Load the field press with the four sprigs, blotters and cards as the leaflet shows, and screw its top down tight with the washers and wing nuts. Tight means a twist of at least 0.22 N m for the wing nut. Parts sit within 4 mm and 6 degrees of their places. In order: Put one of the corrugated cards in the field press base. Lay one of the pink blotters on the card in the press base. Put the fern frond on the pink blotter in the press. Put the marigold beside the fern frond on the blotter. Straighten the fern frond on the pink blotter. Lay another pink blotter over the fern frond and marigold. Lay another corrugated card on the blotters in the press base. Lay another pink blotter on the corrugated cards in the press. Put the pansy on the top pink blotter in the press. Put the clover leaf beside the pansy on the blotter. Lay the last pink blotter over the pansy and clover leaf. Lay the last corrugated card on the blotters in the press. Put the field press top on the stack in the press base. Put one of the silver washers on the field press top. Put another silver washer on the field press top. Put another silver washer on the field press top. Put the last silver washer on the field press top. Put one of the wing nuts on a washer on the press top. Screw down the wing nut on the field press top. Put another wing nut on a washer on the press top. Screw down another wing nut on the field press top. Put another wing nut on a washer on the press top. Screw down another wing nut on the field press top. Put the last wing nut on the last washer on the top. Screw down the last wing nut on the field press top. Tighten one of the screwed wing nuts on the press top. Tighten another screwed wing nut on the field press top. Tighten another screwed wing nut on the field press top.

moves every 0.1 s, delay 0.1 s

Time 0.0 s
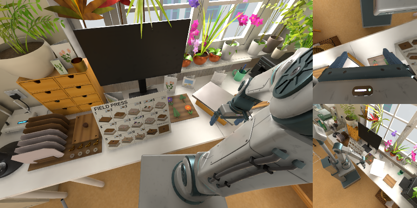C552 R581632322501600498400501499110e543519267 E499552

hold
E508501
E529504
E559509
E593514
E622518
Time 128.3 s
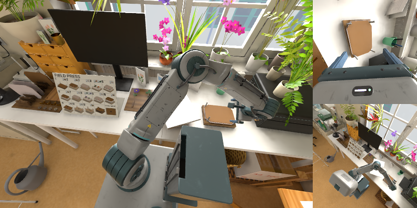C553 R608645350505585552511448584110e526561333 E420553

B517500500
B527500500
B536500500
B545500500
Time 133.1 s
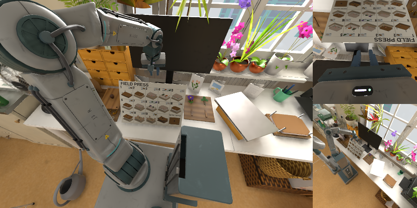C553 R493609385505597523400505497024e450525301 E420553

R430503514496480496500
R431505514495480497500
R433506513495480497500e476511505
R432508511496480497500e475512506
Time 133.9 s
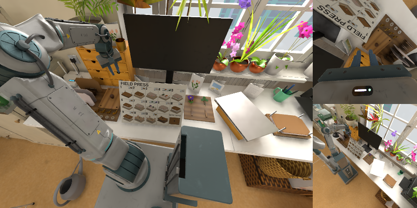C553 R437615395504599513419511442024e430533303 E420553

R431519503496480499500e476520510
R433521502496480499500e476521511
R435523501497480499500e476522512
R436525499497481499500e477525512
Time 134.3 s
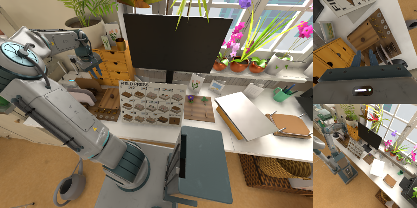C553 R409623396504600508440509421024e419542307 E420553

R437528498497481500500e477528513
R437530497496481500500e477530514
R438531496496481500500e477532514
R440532495497482501500
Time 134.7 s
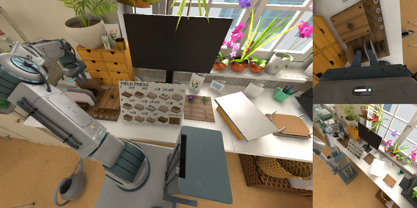C553 R383635395504600504464505407024e409553312 E420553

R444531495497483501500
R456525496498487501500
R469517498499491501500
R484507499500495501500
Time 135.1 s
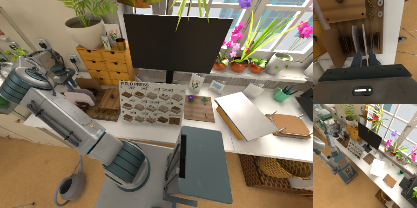C553 R362647393503600500485501401024e402567318 E420553

R495502500
hold
hold
hold
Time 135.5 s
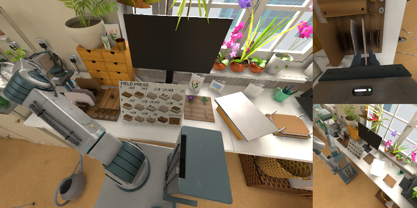C553 R360648393502600500488501401024e401570319 E420553

R500511501
R500523502
R501530502
R501526501
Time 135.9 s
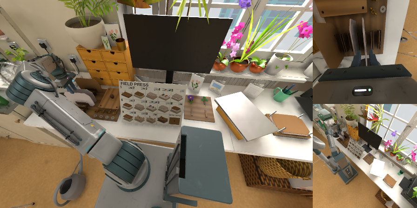C553 R360654394502600500488501401024e400572320 E420553

R501515500500501500500
hold
R500500501
hold
R500500500500500500476
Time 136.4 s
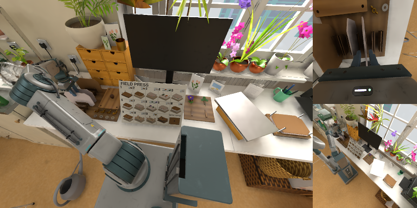C553 R360659394502600500487501401024e399575321 E420553

hold
hold
hold
hold
hold
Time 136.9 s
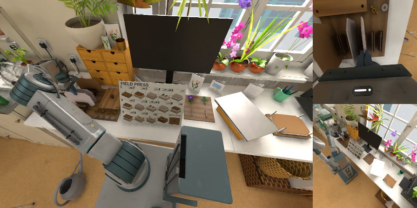C553 R360659394502600500487500401003e399575321 E420553

R500487501
R501473501e503490495
R506456496e506478488
R513450488e509467481
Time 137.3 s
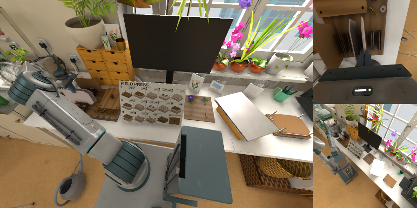C553 R360652394502600499487500401003e400573321 E420553

R525454475
R538466465
R548475463
R554481465
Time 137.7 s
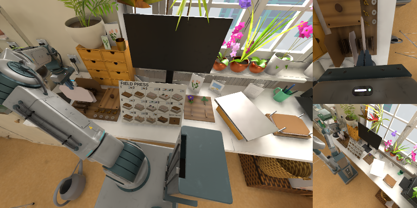C553 R372635383502600501487501401003e406555309 E420553

R559488470e532461471
R561493474e533466476
R562496476e535469481
R562496477e539472483
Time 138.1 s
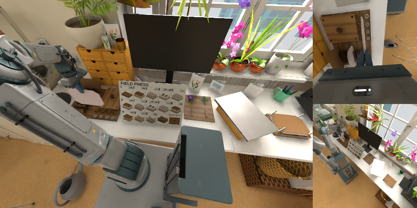C553 R396631371502600501487501401003e420538297 E420553

R561496478e540475485
R557496481e539479487
R544498486
R530500492
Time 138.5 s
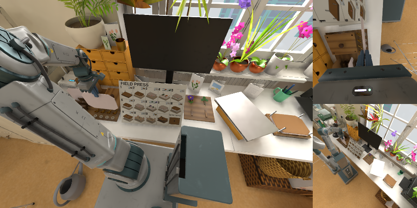C553 R420629363502600500487501401003e436527291 E420553

R515500496
R506500499
hold
hold
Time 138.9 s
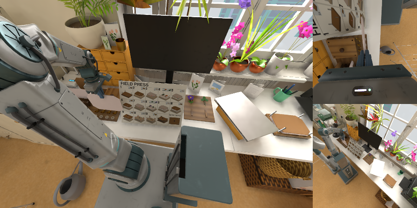C553 R426629361502600500487501401003e442525290 E420553

hold
B496500500
B489500500
B479500500
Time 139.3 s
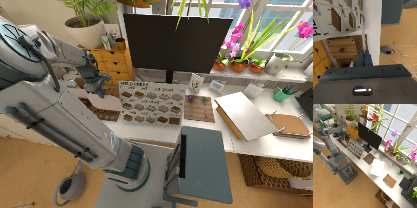C553 R426629361503600500487501401003e442525290 E420553

B471500500
B463500499
B456500499
B449500499
